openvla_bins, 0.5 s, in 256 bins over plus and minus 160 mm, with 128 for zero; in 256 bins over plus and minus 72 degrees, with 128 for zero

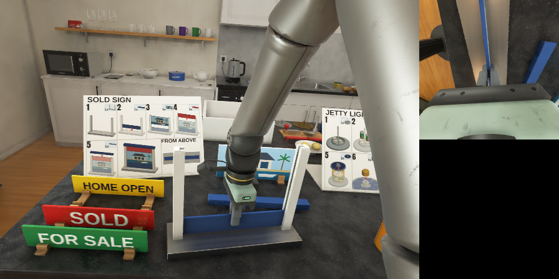R 63 200 604, -6 91 40, -17 -40 90, 5. Camera 483, 6 -92 -40

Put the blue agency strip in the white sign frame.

128 133 130 128 128 128 0
